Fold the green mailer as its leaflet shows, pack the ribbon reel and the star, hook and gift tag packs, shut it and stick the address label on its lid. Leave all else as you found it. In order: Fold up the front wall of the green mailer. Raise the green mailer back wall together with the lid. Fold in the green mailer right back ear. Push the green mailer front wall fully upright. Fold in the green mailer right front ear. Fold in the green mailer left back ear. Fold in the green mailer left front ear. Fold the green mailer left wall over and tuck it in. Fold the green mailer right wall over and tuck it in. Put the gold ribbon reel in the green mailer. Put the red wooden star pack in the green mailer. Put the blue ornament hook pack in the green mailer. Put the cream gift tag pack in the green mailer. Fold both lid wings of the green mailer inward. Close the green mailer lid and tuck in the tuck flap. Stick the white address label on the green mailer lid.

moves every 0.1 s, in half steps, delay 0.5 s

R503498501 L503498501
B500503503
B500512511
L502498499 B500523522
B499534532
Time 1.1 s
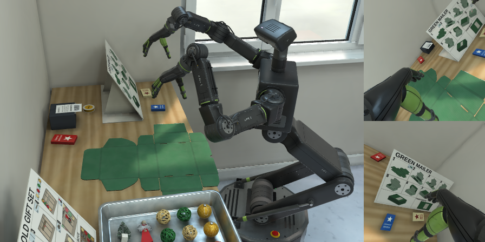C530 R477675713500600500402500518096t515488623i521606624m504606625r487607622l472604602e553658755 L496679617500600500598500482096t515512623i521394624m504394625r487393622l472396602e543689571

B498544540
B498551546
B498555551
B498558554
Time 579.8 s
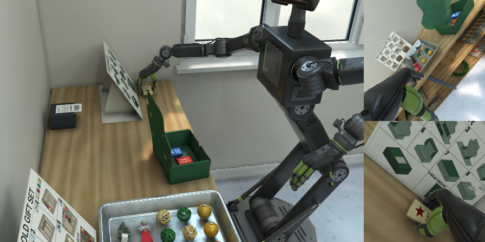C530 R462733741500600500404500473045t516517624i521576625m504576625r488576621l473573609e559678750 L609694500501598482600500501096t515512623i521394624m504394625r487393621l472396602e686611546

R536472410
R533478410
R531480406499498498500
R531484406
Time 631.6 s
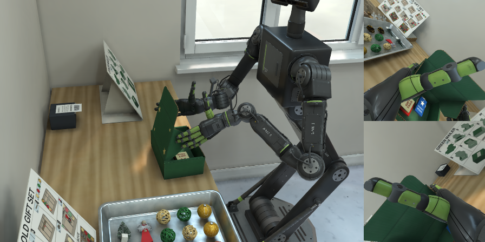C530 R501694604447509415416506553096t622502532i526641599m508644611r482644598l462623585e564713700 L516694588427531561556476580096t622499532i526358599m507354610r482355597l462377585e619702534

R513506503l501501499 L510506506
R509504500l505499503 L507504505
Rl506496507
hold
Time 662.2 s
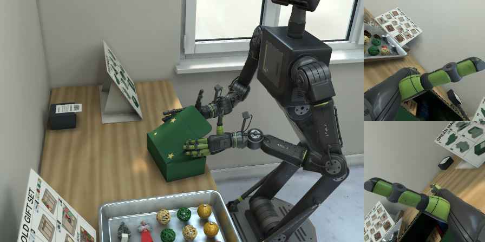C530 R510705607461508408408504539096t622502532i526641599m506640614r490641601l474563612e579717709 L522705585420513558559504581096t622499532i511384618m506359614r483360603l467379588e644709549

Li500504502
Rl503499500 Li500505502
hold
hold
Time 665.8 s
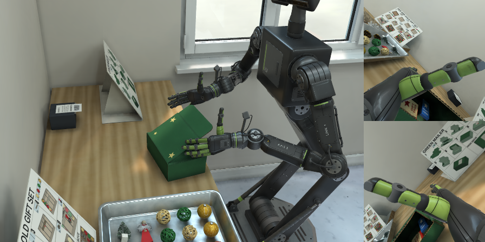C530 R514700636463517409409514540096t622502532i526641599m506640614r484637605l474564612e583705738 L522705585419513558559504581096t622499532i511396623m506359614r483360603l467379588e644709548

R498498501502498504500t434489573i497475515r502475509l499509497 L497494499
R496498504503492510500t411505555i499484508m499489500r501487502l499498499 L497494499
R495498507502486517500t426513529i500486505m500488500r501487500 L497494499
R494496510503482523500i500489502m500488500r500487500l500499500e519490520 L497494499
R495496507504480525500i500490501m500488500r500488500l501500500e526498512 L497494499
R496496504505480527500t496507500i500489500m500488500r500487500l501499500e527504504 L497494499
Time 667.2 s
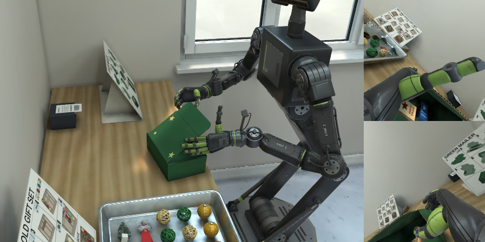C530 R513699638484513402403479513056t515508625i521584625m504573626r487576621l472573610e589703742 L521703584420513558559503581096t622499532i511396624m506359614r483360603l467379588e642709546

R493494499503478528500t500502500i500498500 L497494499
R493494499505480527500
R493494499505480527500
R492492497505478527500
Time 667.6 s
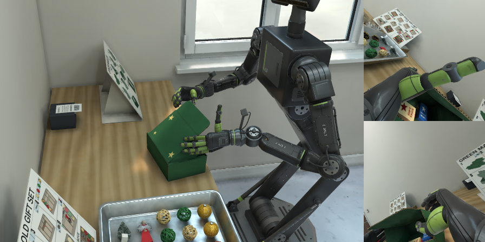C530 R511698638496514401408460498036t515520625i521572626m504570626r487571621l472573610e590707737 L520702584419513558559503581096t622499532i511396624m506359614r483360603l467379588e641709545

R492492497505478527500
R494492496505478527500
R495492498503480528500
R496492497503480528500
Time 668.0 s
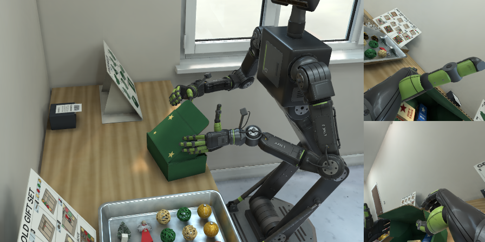C530 R510697637509517402420442483033t515522625i521570626m504570626r487571621l472573610e586710731 L520701584419513558559503581096t622499532i511396624m506359614r483360603l467379588e640708545

R496490496505478527500
R496490496505478527500e453490479
R496492496505480527500
R496492493505480527500
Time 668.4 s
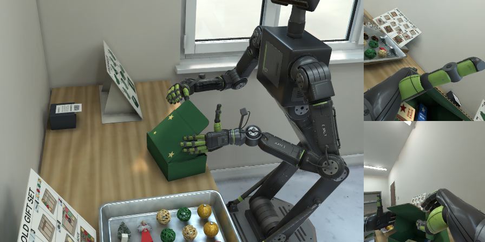C530 R509696637520523405438428469033t515523625i521570626m504570626r487571621l472573610e577710728 L520701584419513558559503581096t622499532i511396624m506359614r483360603l467379588e640708545

R496492493505478527500
R496490493505478527500
R496490493505480527500
R497490495505480527500
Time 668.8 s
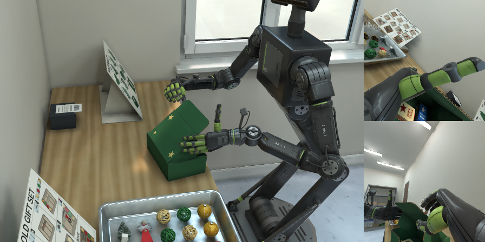C530 R508695636530531410459419459033t515523625i521570626m504570626r487571621l472573610e568708724 L520701584419513558559503581096t622499532i511396624m506359614r483360603l467379588e640708545

R498492496503482523500
R498494496502486517500
R501496497503492510500
hold
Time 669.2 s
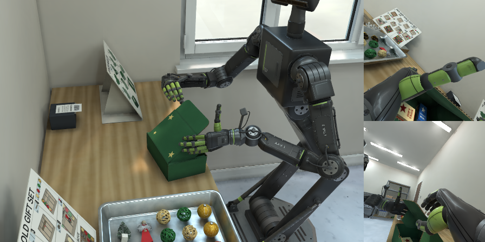C530 R507694635536541416484414451033t515523625i521570626m504570626r487571621l472573610e558704719 L520701584419513558559503581096t622499532i511396624m506359614r483360603l467379588e640708545

L503498501
hold
hold
hold
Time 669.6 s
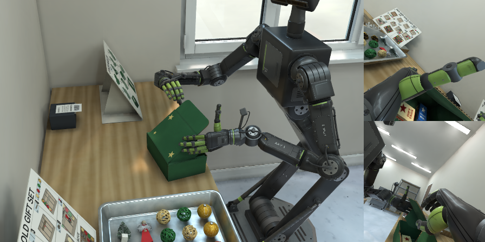C530 R506693634539548421503414449033t515523625i521570626m504570626r487571621l472573610e550700716 L520701584419513558559503581096t622499532i511396624m506359614r483360603l467379588e640708545

R503496501
R504496500 L502498499
R504496500
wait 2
R500496496500498500500
R497496490499496498500
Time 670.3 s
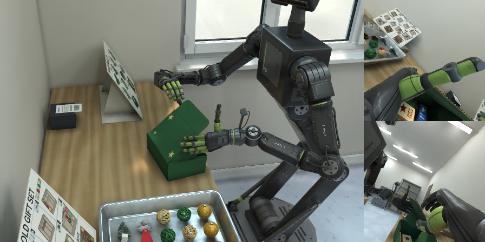C530 R507693634539549422503415448033t515523625i521570626m504570626r487571621l472573610e549699715 L520701584420513558559503581096t622499532i511396624m506359614r483360603l467379588e640708545

R495494482498496496500
R497494477498496496500
R504494476498496496500
R508496476497496499500
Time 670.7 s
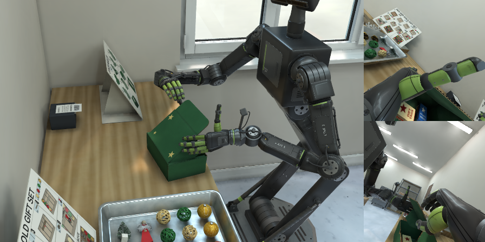C530 R507693634539549422503415448033t515523625i521570626m504570626r487571621l472573610e550699716 L520701584420513558559503581096t622499532i511396624m506359614r483360603l467379588e640708545

R511498477
R512498476497500504500
R512498476497500508500
R513498478496500511500
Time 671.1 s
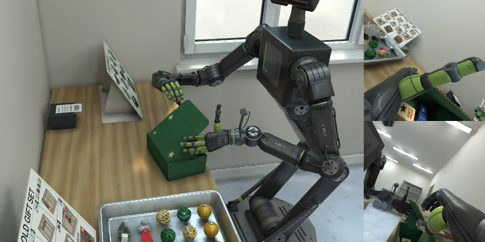C530 R506692629543547423503414449033t515523625i521570626m504570626r487571621l472573610e547699712 L520701584419513558559503581096t622499532i511396624m506359614r483360603l467379588e640708545

R512498480496500513500
R513498482493500517500
R511498490490500521500
R505498497490500521500e505506488
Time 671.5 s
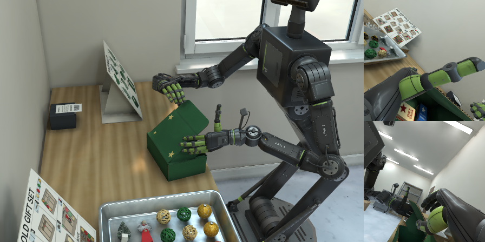C530 R508692624543546422505413451033t515523625i521570626m504570626r487571621l472573610e547699708 L520701584419513558559503581096t622499532i511396624m506359614r483360603l467379588e640708545

R503498501492500520500
R504498503492500520500
R504498503490500521500
R504498503490500521500
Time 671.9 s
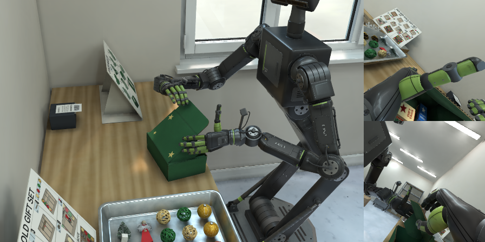C530 R510692619538547421515412455033t515523625i521570626m504570626r487571621l472573610e547700706 L520701584420513558559503581096t622499532i511396624m506359614r483360603l467379588e640708545

R504498503492500520500
R504498503492500520500
R505498502492500520500
R505498502492500520500
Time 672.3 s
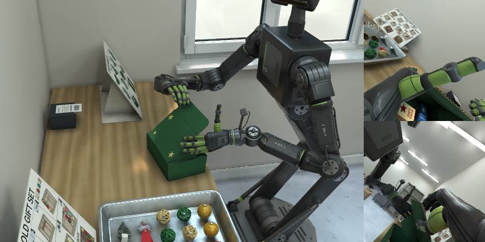C530 R510692619532547418527412460033t515523625i521570626m504570626r487571621l472573610e548701705 L520701584420513558559503581096t622499532i511396624m506359614r483360603l467379588e640708545

R506500504490500521500
R509504504490500521500
R509506504492500520500
R509506504493500521500t500501500
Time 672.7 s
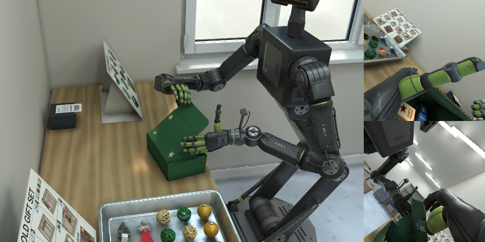C530 R510692619525546415540415466033t515523625i521570626m504570626r487571621l472573610e548702704 L520701584420513558559503581096t622499532i511396624m506359614r483360603l467379588e640708545

R509508504493498521500t499501499 Ll498501501
R506508504490498521500
R506508504490500521500 Ll497501501
R506508504492500520500i501498499
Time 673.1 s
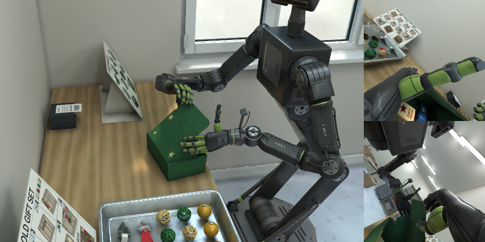C530 R511692620517543411554421472033t515523625i521571626m504570626r487571621l472573610e549702705 L520701584420513558559503581096t622499532i511396624m506359614r483360603l467379588e640708545

R506506504493500521500t497501500
R505506502491500522500t496501500
R505508502491500522500i502498500e508508494
R505508502492500520500t495503499
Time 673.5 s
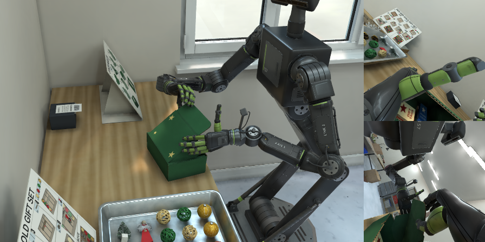C530 R512694620511539409566428477033t517523624i520571626m504570626r487571621l472573610e550703705 L520701584419513558559503581096t622499532i511396624m506359614r483360603l466380589e640708545

R505506502495500516500t494503499
R504502503496500513500i501497500
R503500501t493503499
R503498501500500504500
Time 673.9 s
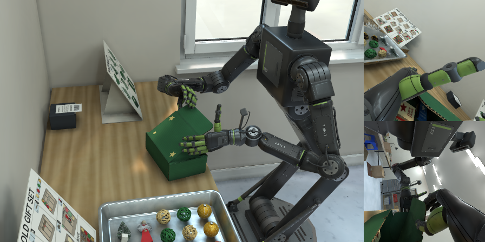C530 R513696621505534406576438481034t518522625i521571625m504570626r487571621l472573610e552705705 L520701584419513558559503581096t622499532i511396624m506359614r483360603l464380589e640708545

Rt492504499
R501498502
Rt492504499
Rt492504499i500496500
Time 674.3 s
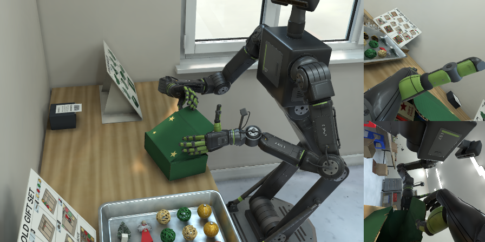C530 R514697621502530405581444484033t518522624i521571625m504570626r487571621l472573610e554706704 L520701584419513558559503581096t622499532i511396624m506359614r483360603l464380589e640708545

hold
hold
Rt492504499
hold
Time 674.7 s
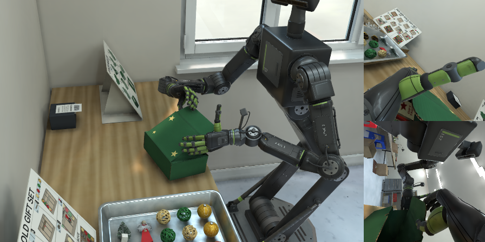C530 R514697621502530405582445484033t516523625i521571625m504570626r487571621l472573610e553706704 L520701584419513558559503581096t622499532i511396624m506359614r483360603l464380589e640708545

Rt492505498 L503488496
L505476493
Ri501495500 L505458488498500501500
Ri501495499 L502442486497500499500e478470451
